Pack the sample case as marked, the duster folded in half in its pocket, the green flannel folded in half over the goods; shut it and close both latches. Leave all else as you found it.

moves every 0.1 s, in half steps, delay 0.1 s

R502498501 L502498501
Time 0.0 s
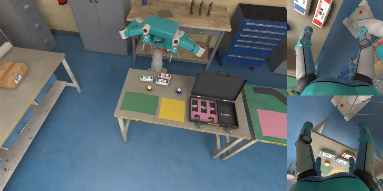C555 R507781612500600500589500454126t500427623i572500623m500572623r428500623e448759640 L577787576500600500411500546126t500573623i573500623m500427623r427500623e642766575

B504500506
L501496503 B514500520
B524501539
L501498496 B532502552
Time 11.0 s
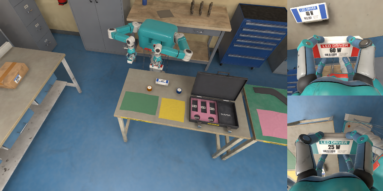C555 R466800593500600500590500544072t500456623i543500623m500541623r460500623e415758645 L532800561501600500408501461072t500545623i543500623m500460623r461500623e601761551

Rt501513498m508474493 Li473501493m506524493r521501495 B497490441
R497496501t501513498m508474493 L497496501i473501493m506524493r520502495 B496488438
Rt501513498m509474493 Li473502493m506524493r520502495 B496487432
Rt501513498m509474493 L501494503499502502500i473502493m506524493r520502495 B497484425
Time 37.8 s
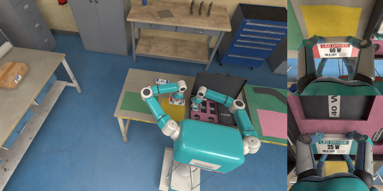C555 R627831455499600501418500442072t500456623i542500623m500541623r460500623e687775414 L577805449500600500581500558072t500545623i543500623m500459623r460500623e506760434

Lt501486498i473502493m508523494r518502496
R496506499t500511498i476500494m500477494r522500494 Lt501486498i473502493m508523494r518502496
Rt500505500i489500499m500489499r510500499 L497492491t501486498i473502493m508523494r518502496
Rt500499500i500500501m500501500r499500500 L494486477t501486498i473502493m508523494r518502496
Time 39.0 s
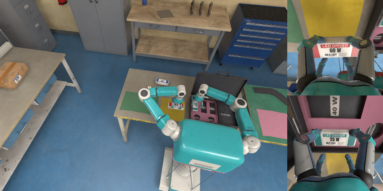C555 R628819454499600501418500442093t500447623i552500623m500553623r447500623e691766414 L573804437500600500581500558072t500545623i543500623m500459623r460500623e502758430

R576440463i499500500 Lt501487498i473502493m508524494r518502496
R584454458 Lt501487498i473502493m508524494r518502496
R572468462 Lt501487498i473502493m508524494r518502496
R551476472e551486479 Lt501486498i473502493m508524494r518502496
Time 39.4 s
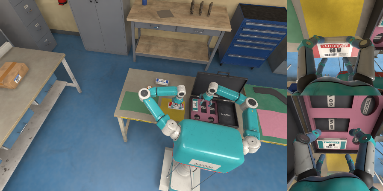C555 R645807447499600502418500442090t500448623i552500623m500552623r448500623e709762409 L574804437500600500581500558072t500545623i543500623m500459623r460500623e502758430

R527486482e525486488 Lt501486498i473502493m508524494r518502496
Re508492496 Lt501487498i473502493m508524494r518502496
R501496498 Lt501487498i473502493m508524494r518502496
Lt501487498i473502493m508524494r518502496
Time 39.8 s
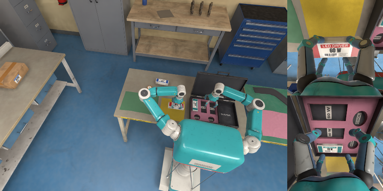C555 R650805444499600501418500442090t500448623i552500623m500552623r448500623e713760407 L573804437500600500581500558072t500545623i543500623m500459623r460500623e502758430

Lt501487498i473502493m508524494r518502496
Lt501487498i473502493m508524494r518502496 B501500494
Lt501487498i473502493m508524494r518502496 B502500481
R501498498 L501496498t501487498i473502493m508524494r518502496 B503500464
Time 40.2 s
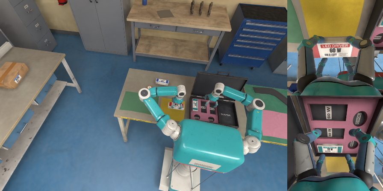C555 R651805444499600501418500443090t500448623i552500623m500552623r448500623e714760405 L574804438500600500582500557072t500545623i543500623m500459623r460500623e504758433

R502498497 Lt501487498i473502493m508524494r518502496 B504499450
L503496499t501487498i473502493m508524494r518502496 B505497441
R503498499500502500500 Lt501487498i473502493m508524494r518502496 B506495437
Lt501487498i473502493m508524494r518502496 B507493438
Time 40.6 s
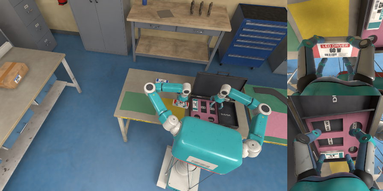C555 R667805438500600501409500457090t500448623i552500623m500552623r448500623e723760388 L590804444500600500590500543072t500545623i543500623m500459623r460500623e521758454

Lt501487498i473502493m508524494r518502496 B506491446
Lt501487498i473502493m508524494r518502496 B505488459
Lt501487498i473502493m508524494r518502496 B504486472
R497496498 Lt501487498i473502493m508524494r518502496 B503485486
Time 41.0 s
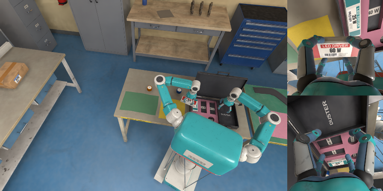C555 R682806431500600501404500473090t500448623i552500623m500552623r448500623e728760375 L607805450500600500596500528072t500545623i543500623m500459623r460500623e537758468

R494496498 L495494497t501487498i473502493m508524494r518502496
Lt501487498i473502493m508524494r518502496
Lt501487498i473502493m508524494r518502496
L500498500t501487498i473501493m508524494r518502496
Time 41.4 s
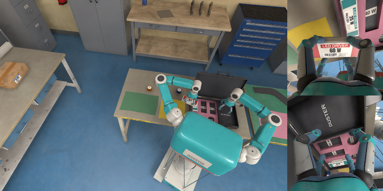C555 R682805430500600501403500474090t500448623i552500623m500552623r448500623e728760374 L607804449500600500596500528072t500545623i543500623m500459623r460500623e538758468

Lt501487498i473501493m508524494r518502496
Lt501487498i473501493m508524494r518502496
R501496498500498500500 L501496498t501487498i473501493m508524494r518502496
Lt501487498i473501493m508524494r518502496
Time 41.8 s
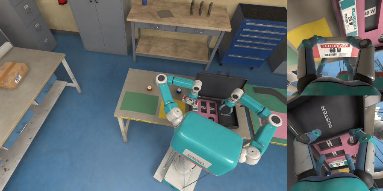C555 R682805430500600501403500475090t500448623i552500623m500552623r448500623e728760374 L607804449500600500596500527072t500545623i543500623m500459623r460500623e538758468

Lt501487498i473501493m508524494r518501496
Lt501487498i473501493m508524494r518501496 B500500500
R500492493500496500500 L505492496500504500500t501487498i473501493m508524494r518501496
R503484485500488500500 L515484493500512500500t501487498i473501493m508524494r518501496
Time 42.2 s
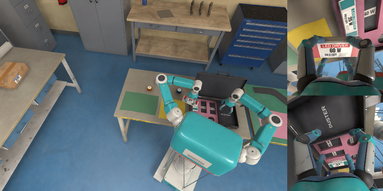C555 R682805429500600501403500474090t500448623i552500623m500552623r448500623e728760372 L608804449500600500597500526072t500545623i543500623m500459623r460500623e539758468

R505480482500478500500 L528480498500520500500t501487498i473501493m508524494r518501496
R507480476500470500500 L537482499500528500500t501487498i473501493m508524494r518501496
R508480467500464500500 L541482497500534500500t501487498i473501493m508524494r518501496
R510484464498462499500 L546484497498536499500t501487498i473501493m508524494r518501496
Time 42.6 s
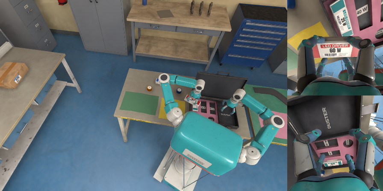C555 R684802425500600501410500457090t500448623i552500623m500552623r448500623e732759369 L615801449500600500600500509072t500545623i543500623m500459623r460500623e548758470

R513492460498462499500 L553490500498536499500t501487498i473501493m508524494r518501496
R514496459500462500500 L556494500501534498500t501487498i473501493m508524494r518501496
R513502460500464500500 L558498496501534498500t501487498i473501493m508524494r518501496
R509508465498466499500 L559502495500536500500t501487498i473501493m508524494r518501496
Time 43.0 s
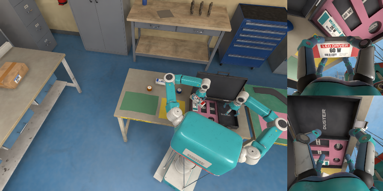C555 R687801417500600501426500432090t500448623i552500623m500552623r448500623e737760364 L627800450500600500598500482072t500545623i543500623m500459623r460500623e560760471

R506516473498474499500 L564504495498536499500t501487498i473501493m508524494r518501496
R505522482500484500500 L567508498498536499500t501487498i473501493m508524494r518501496
R503516488500492500500 L564510498501536498500t501487498i473501493m508524494r518501496
L561508496501536498500t501487498i473501493m508524494r518501496
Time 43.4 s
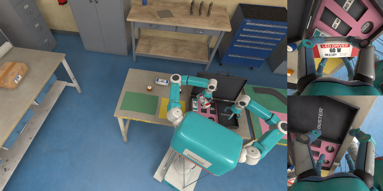C555 R689805412500600500439500421090t500448623i552500623m500552623r448500623e739763361 L641802449500600498590500456072t500545623i543500623m500459623r460500623e574762470

L558510496499536497500t501487498i473501493m508524494r518501496
R498498499 L560516497498536499500t501487498i473501494m508524494r518501496
L560522500500536500500t501487498i473501494m508524494r518501496
L556526500501536498500t501487498i473501493m508524494r518501496
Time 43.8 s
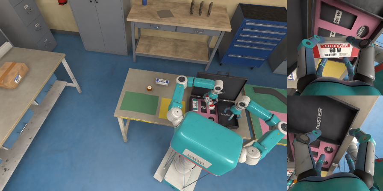C555 R689805412500600500440500420090t500448623i552500623m500552623r448500623e739763361 L654806449500600498574499433072t500545623i543500623m500459623r460500623e586765466

L548530497501534498500t501487498i473501493m508524494r518501496
L541532497498532499500t501487498i473501493m508524494r518501496
L534532497498522499500t501487498i473501493m508524494r518501496
L526530498501510498500t501487498i473501493m508524494r518501496
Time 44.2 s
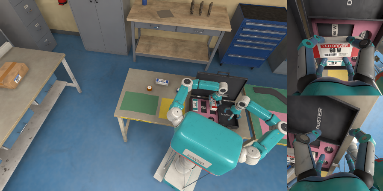C555 R689805412500600500439500420090t500448623i552500623m500552623r448500623e739763361 L665814449499600497555498417072t500545623i543500623m500459623r460500623e595769463

L516520499t501487498i473501493m508524494r518501496
L504506498t501487498i473501493m508524494r518501496
L499498497t501487498i473501493m508524494r518501496
Lt501487498i473501493m508524494r518501496
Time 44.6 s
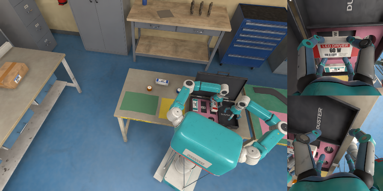C555 R689805412500600500439500420090t500448623i552500623m500552623r448500623e739763361 L668818449500600498553498415072t500545623i543500623m500459623r460500623e596770462

Lt501487498i473501493m508524494r518501496
L501506496t501487498i473501493m508524494r518501496
L503522495499498502500t501487498i473501493m508524494r518501496
L505532493t501487498i473501493m508524494r518501496
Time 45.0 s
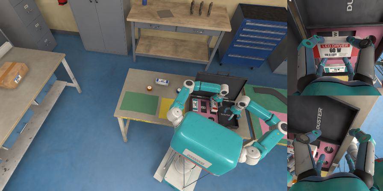C555 R689805412500600500439500420090t500448623i552500623m500552623r448500623e739763361 L668819449500600498553498415072t500545623i543500623m500459623r460500623e597771462

L503532495500498500500t501487498i473501493m508524494r518501496
L502528497500498500500t501487498i473501493m508524494r518501496
L498522499t501487498i473501493m508524494r518501496
L497518498t501487498i473501493m508524494r518501496
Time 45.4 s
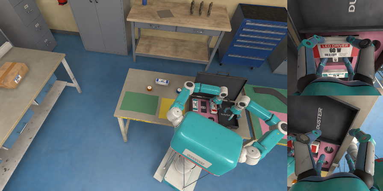C555 R689805412500600500439500420090t500448623i552500623m500552623r448500623e739763361 L669827448499600497555498416072t500545623i543500623m500459623r460500623e598775461

L498518496t501487498i473501493m508524494r518501496
L499514497t501487498i473501493m508524494r518501496
Lt501487498i473501493m508524494r518501496
Lt501487498i473501493m508524494r518501496
